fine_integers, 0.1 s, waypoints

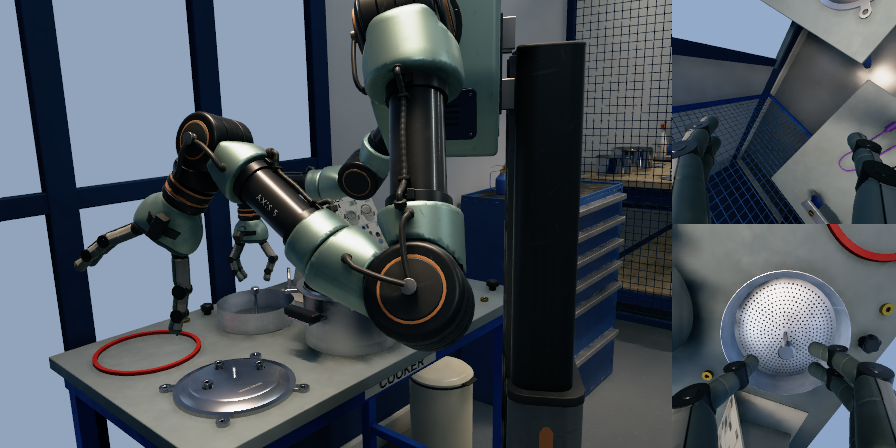R 549 -423 127, 0 0 -100, 100 -4 0, 50, tips 0 -35 146, 12 32 147, -12 32 147. L 434 284 320, 58 0 -81, -81 0 -58, 126, tips 0 75 145, 12 -74 147, -12 -74 147. Base. Camera -15 954 556, 24 -95 -20, -97 -23 -4
54882,-42346,12721,22613,21786,-35,4992,0,-3457,14557,1151,3243,14686,-1151,3246,14671,43394,28377,31962,-18695,18633,-5944,12610,0,7511,14546,1151,-7406,14655,-1152,-7405,14655,0,0,0

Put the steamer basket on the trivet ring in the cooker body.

54887,-42746,10660,22553,21784,45,5027,0,-3437,14568,1152,3349,14681,-1151,3309,14680,43385,28414,31969,-18731,18515,-6076,12610,0,7515,14544,1152,-7407,14654,-1151,-7407,14654,77,29,2
